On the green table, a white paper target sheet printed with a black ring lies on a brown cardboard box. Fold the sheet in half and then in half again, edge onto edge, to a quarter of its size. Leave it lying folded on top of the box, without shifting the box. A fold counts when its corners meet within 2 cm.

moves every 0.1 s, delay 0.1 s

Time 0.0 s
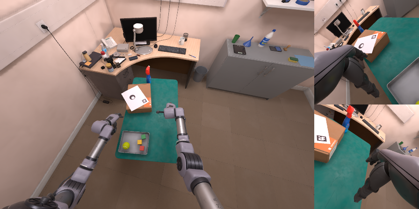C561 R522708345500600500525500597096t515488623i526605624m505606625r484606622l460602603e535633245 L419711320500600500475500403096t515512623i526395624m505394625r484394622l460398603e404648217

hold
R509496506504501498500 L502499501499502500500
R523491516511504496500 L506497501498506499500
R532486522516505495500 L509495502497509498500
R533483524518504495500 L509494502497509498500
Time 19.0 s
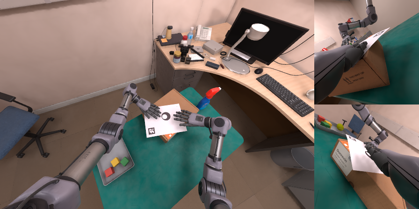C561 R549674305471595511412469536029t556604574i530643597m505654602r480644597l456622585e559648219 L483686328534591477423541549030t556396574i530357597m505346602r480356597l456378585e444628279

R500501499 Lr500501502
Li500500499
hold
R500500499 Lm500502503
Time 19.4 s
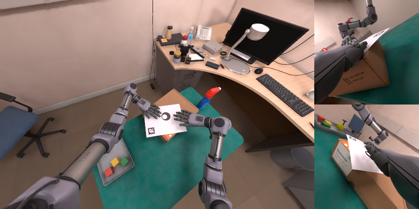C561 R549674305471595511412469536029t556604574i530643597m505654602r480644597l456622585e559648219 L483687328534591477423541549030t556396574i530357596m505347601r480355597l456378585e444628279

Li500500501
R498501500501499500500 Li500500501m500503504
R486506504502496501500 Lm500504505
R472511509504493502500
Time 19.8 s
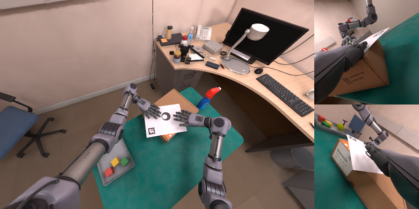C561 R547676305470595512411468533029t556604574i530643597m505654602r480644597l456622585e557648220 L483687328534591477423541549030t556396574i530356596m505346601r480355597l456378585e444628279

R469517510505493502500 Lr500503503
R474522508504494501500 L499501500
R485521503 L499496499i500501501m500505505
R494515501501499500500 L498490499
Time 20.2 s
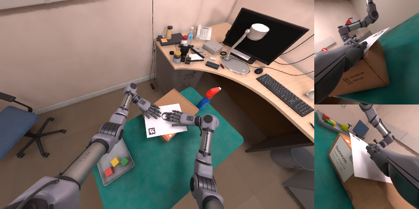C561 R536684309467593514410465524029t556604574i530643597m505654602r480644597l456622585e549647223 L483686328534591477423541549029t556396574i530357597m505348603r480357599l456378585e444628278

R500509499 L491488492501496502500r500501501
R501503500 L483489483501491502500i500500499m500498498r500498498
Rm500499501 L475493473500488502500m500496496
Ri500498502m500498502 L470496469501486502500
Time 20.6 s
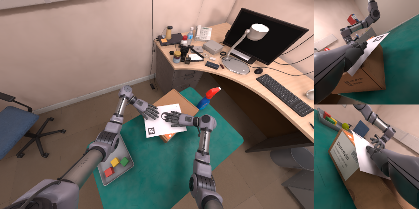C561 R536686309467593515410464524031t556604574i530645595m505655600r480644597l456622585e550647224 L476681322533593482416538540028t556396574i530357597m505349604r480356598l456378585e433640264

Ri500498503 L469497468501485502500
Rm500498503 L468497467501484502500
R500501499i500497503m500498503 L468498468501484501500
Rm500497503 L469498468501485501500
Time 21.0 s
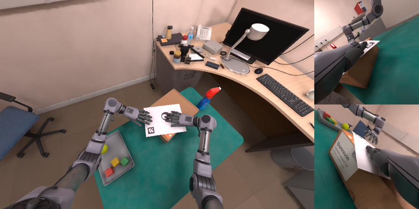C561 R536686309466593515410464524030t556604574i530644596m505655601r480644597l456622585e550647223 L463680309533594492408534520029t556396574i530357597m505347602r480356598l456378585e410646242

Ri500497503 L468497467501485502500
L469498468501485502500
Ri500497503 L476507473500488501500
L487522481
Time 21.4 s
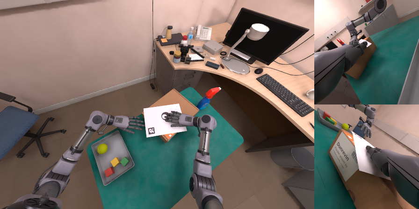C561 R536685309466593515410463524030t556604574i530644596m505654601r480644597l456622585e550647223 L451680297531595499405531502029t556396574i530357597m505347602r480356598l456378585e389639227

Rm500497503 L499529490
Ri500497504 L508528497
L519518502
L531508505
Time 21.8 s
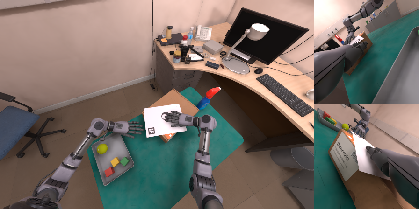C561 R536685309466593515410463524029t556604574i530644596m505653601r480644597l456622585e550647223 L452691293531595499405531500029t556396574i530357597m505347602r480356598l456378585e389639220

Rm500498503 L531497504
L521488502
L509481501501500500500
Rm500497503 L503477501500500499500
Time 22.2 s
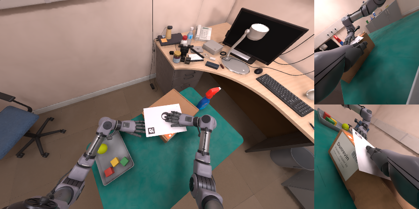C561 R536685309466593515410463523030t556604574i530644596m505654602r480644597l456622585e550647223 L463688295531595500405531500029t556396574i530357597m505347602r480356598l456378585e403647220

L506482503500501498500
L512492509500503497500
Rm500498503 L517500513499505497500
L519502517499506498500
